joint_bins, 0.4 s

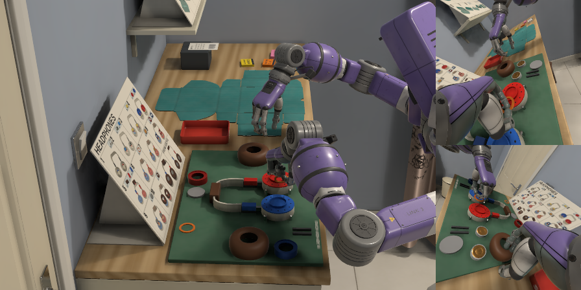R joints 117 63 -62 94 103 -76 -20, 545 -258 88, 3 3 -100, 63 77 4, 38, tips 15 20 124, 24 73 125, 6 73 126, -10 41 66. L joints 115 33 -65 107 82 -76 14, 501 -1 61, 0 0 -100, -52 85 0, 0, tips 18 -38 106, 19 -53 108, 6 -43 68, -10 -41 60. Torso joints 357. Base. Camera 537 1467 988, 8 -87 -48, -100 -8 -3

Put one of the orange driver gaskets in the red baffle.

128 128 128 128 128 128 128 99 128 128 128 128 128 128 128 128 128 128 128 128 128 111 123 116 119 130 132 0 128 128 128 128 128 128 128 128 128 128 128 128 128 128 128 128
